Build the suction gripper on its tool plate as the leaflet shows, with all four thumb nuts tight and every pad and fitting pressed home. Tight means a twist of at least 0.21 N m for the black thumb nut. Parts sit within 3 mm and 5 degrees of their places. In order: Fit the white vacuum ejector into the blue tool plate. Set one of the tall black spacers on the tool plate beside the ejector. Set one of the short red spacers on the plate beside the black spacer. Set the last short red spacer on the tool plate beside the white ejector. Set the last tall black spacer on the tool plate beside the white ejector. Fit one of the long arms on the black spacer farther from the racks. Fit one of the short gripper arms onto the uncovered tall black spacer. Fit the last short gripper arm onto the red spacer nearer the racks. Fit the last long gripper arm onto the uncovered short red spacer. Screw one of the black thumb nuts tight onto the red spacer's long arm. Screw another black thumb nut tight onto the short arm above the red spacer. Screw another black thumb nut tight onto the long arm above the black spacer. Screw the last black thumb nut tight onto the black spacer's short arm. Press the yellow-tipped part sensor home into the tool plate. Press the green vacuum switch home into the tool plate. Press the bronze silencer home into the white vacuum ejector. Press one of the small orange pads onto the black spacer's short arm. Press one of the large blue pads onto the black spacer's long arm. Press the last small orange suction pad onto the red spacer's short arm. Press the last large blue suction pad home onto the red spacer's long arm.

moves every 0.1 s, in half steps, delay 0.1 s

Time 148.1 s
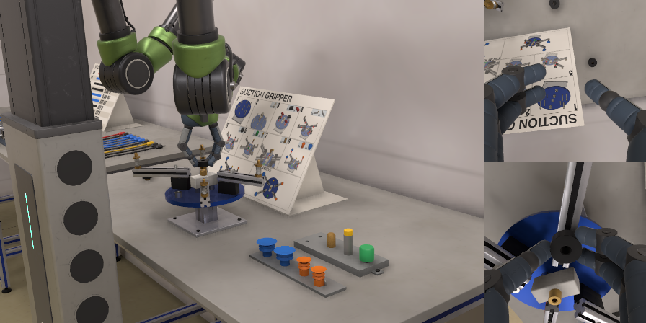C515 R469589606499600500595501532019t500481645i512517646m488517646e478535526 L467536677500600500466500594036t500527645i512474647m488474647e426535612

R500498498500608500500
R501498496502614500500
R501498496502616500500
R501498496502616500500
R501498496502616500500
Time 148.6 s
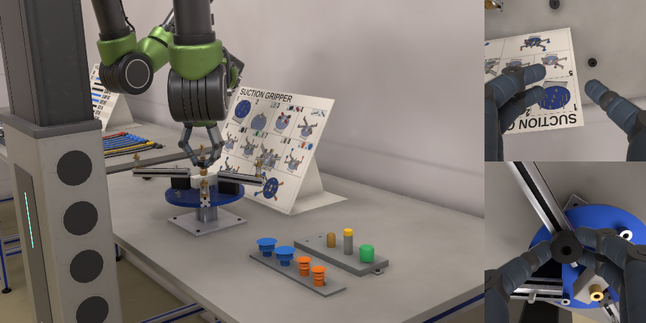C515 R469590606500600499591500460018t500481644i512517646m488516646e477536513 L467536677500600500466500594036t500527645i512474647m488474647e426535613

R501498496502614500500
R501498494502614500500
R501496496502594500500
R499496496504558501500
R499496496502526499500
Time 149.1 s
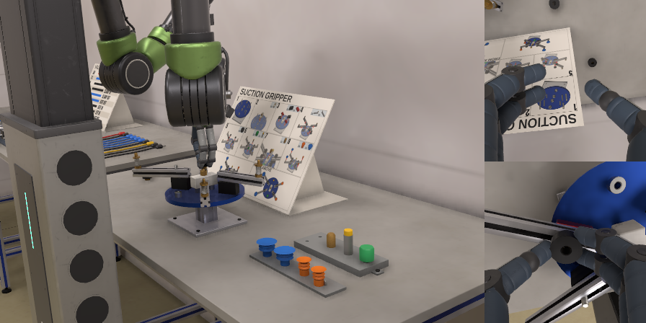C515 R469590606499600499532499405018t500481644i512516646m488516646e477536503 L467536677500600500466500594036t500527645i512474647m488474647e426535613

hold
hold
hold
Rt500519492i500486494m500485494
R499494496t500506498i500495499m500495499
